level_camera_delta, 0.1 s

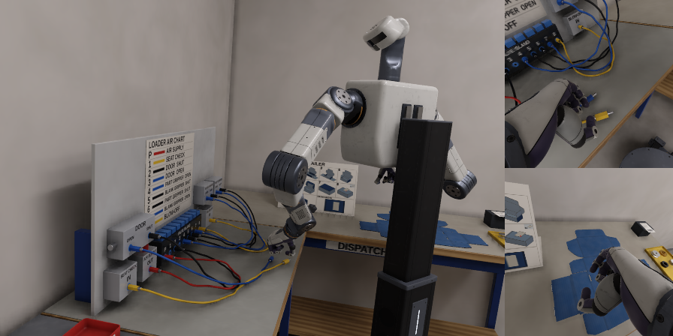R 644 347 1897, -23 93 28, 77 0 64, 19, tips 17 23 106, 17 70 107, 6 44 75, -10 40 66, -21 39 59. L 148 534 1378, 20 93 29, 82 0 -57, 8, tips 17 -30 107, 18 -63 108, 6 -43 74, -10 -40 66, -21 -39 59. Base. Camera 574, 1 16 99, 100 -7 0

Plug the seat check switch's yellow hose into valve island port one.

R500500500500500500501t500500500m500500499r500500500l500500500 L502527500501507499499t500500499i500500500m500500500r500500500l500500500
